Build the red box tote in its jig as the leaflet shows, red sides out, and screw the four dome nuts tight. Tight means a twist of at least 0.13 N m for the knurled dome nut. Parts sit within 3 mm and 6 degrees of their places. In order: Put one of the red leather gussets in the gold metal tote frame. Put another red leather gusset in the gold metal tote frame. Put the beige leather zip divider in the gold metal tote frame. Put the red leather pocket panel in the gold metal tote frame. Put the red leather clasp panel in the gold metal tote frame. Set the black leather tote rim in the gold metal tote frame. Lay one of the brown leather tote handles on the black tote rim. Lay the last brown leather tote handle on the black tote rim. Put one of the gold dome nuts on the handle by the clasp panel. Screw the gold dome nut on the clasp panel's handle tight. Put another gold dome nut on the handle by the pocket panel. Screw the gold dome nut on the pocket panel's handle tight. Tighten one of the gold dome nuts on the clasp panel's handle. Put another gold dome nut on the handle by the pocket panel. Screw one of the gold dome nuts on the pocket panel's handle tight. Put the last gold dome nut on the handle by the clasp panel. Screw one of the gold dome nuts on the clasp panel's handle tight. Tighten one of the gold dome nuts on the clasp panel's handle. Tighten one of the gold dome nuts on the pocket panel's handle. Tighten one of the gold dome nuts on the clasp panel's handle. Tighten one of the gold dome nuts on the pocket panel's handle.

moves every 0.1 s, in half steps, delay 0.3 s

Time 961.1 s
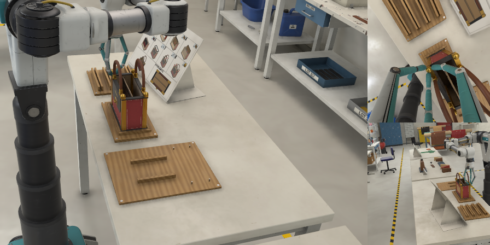C531 R445688639498600501571502430016t500485699i513507699m488507699e496604564

R498498500500622500500
R498498500500582500500i489499497
hold
R496498500500516498500
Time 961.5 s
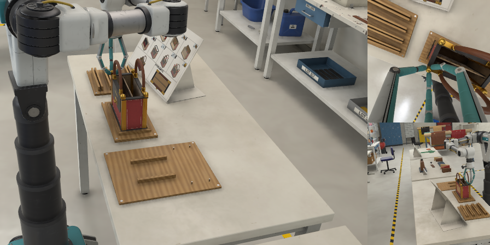C531 R447688637499600502509502400014t500486698i513505699m490506698e496605564

hold
Rt500506498i486498496m509492496
R498498500500500500500t500508498i484498495m510491496
Rt500507498i486498496m509492496
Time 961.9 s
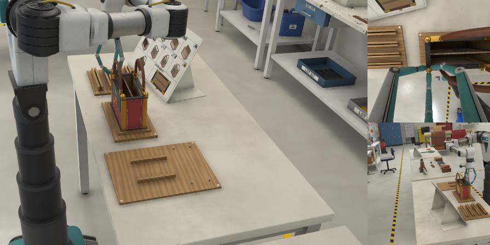C531 R447688636500600503473502404013t500487698i513505698m490506698e496606564

Rt500503499i494499498m504497498
Rt500499500i501500500m500501500
Rt500498500i502500500m499501500
Rt500498500i502501500m498501500
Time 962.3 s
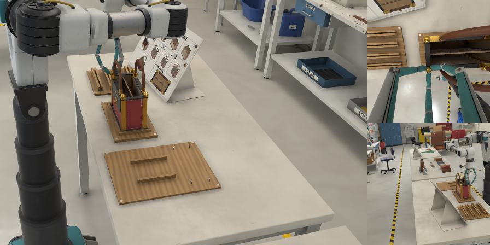C531 R447688636500600503473503404013t500487698i512505698m490506698e495606564

Rt500498500i502502500m498501500
Rt500497500i502502500m498501500
Ri502502500m496502500
Rt500497501i502503501m496502501
Rm496502501
Rt500498501
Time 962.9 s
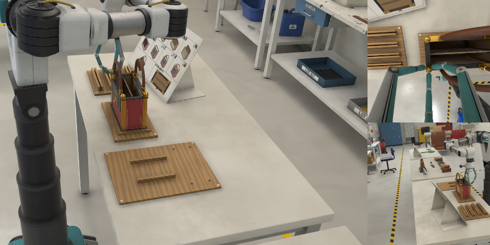C531 R447688636500600503473503404020t500483698i516507699m487508698e496606564

hold
Ri501501500
hold
Ri501501500
R496498500500486500500
R496500500496450500500
R496500500494414498500
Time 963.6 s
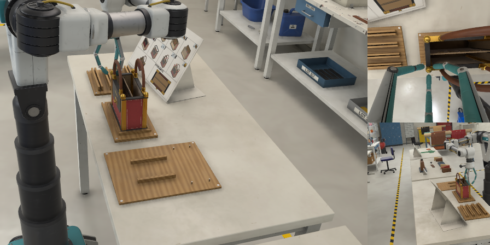C531 R447688636500600503473503404028t500480699i518510699m483510699e496606564

R496502502492388499500
R496500502492378499500
R496502504492376499500t500499500
R496500502492390501500
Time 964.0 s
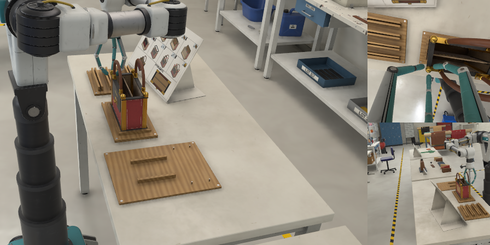C531 R447688637500600501501501400028t500480699i518510699m483510699e495606565

R496502502494426500500
R496500500496462500500
hold
R498498500
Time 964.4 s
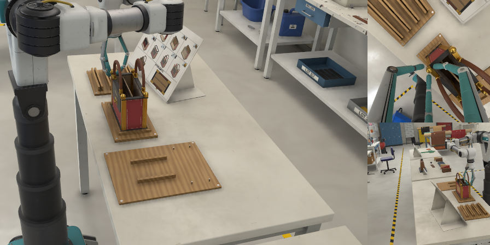C531 R445688639501600496562496422029t500479699i518510699m483510699e493604568

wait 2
Rt500501500i499500500m501499500
Rt500505500i496498500m504497500
R498496500502502500500
Rt500505500i496498500m504498500
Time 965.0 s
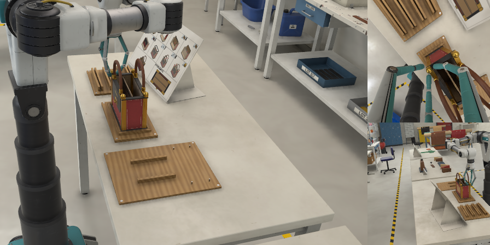C531 R445688639502600495570496428029t500479699i518510699m483510699e492604569

Rt500505500i496498500m504498500
R498498500500502500500t500501500i498499500m502499500
Rt500504498i494496497m507496497
R498500500t500507497i490494496m511494496
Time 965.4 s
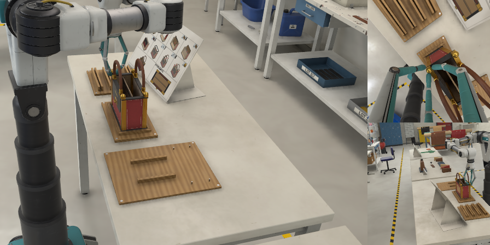C531 R445688639501600496569496428019t500485699i514508699m487508699e492604568

R498500500500502498500m511495496
hold
R498498500500502498500i490494496
hold
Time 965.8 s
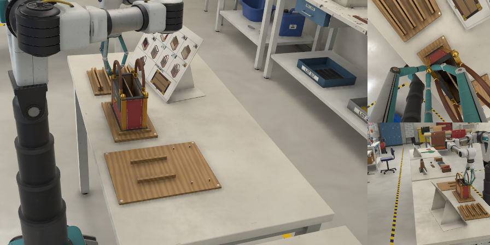C531 R445688639501600496569496427014t500488698i512507699m488505699e492604568

Ri489494496m511496496
Rt500506498
Ri489493496m512497496
Rt500507498
Rt500511496i483490493m518493493
Rt500513495i481489492m520492492
R498498500500512500500
R498498500502528498500i481488492
R498498498502536498500m519493492
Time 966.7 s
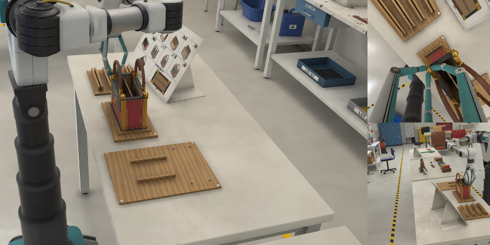C531 R445688639502600496568496427013t500488698i512507699m489505699e492604568

hold
Ri479490492
R498498500
R498498500500502500500t500512496i478491491m516492493
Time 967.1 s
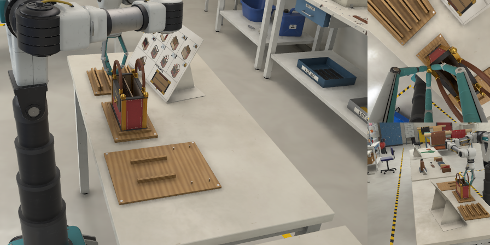C531 R446688639502600496557496418012t500489698i513506699m490505698e492604568

hold
hold
R498498498500518498500
R498498498502534498500
R498498498502534498500
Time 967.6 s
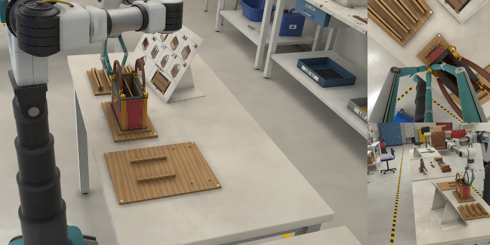C531 R446688639502600496554496416012t500489698i513506699m490505698e492604568

Ri477492491m516491493
hold
Ri476494491m515490493
hold
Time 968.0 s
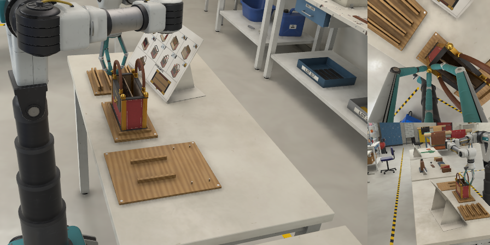C531 R446688638502600497541496409012t500489698i514505699m491506698e492604568

hold
R498498498500520498500
R498498498500534498500t501511496i475495491m515489493
R498498498500534498500
hold
Rt501511496i475496491m514488493
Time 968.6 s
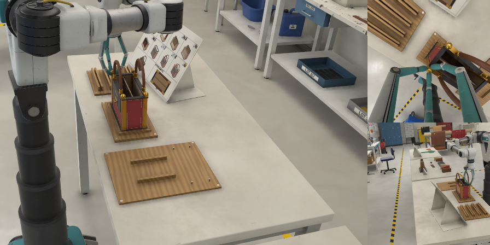C531 R446688638503600497538496408012t500489698i514505699m491506698e492604568

hold
hold
R496498498502520498500t501512496i475497490
R496498498502536498500
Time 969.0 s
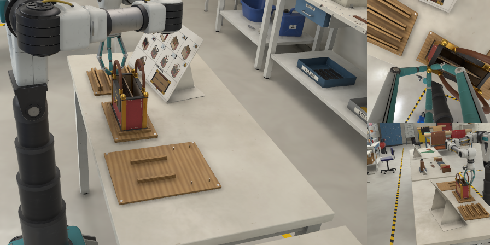C531 R446688638503600496524496403012t500489698i513505699m491506698e492604568

R496498496502534498500
hold
R498498496500508500500t501511496i475498491m515487493
R498498498500504500500
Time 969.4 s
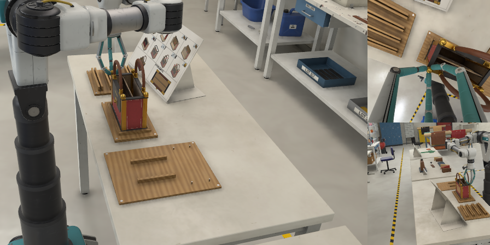C531 R446688638503600497516496401012t500489698i513506698m490506698e492604569

hold
Rt501511496i474500491
Rt501511497
R496498496500510500500t501511497m515486493
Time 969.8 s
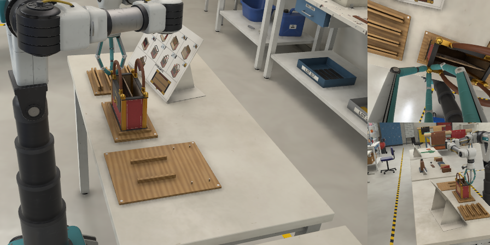C531 R447688638503600497508497400012t500489698i513505698m490506698e492604568

R496498496502528498500t501511497i474500491
R496498496502534498500t501511496
R496498496502528498500t501511496m515485492
Rt501511496
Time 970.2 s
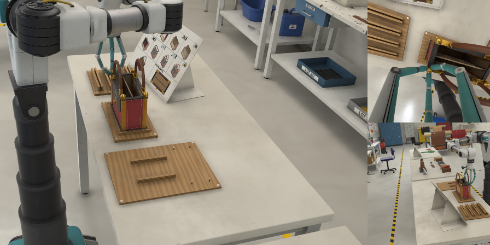C531 R447688638503600497505497400012t500489698i513505698m490506699e492604568

Rt501511496
Rt501511496i473502491m514484492
R498498496t501511496
Rt501508497i483496494m511488494
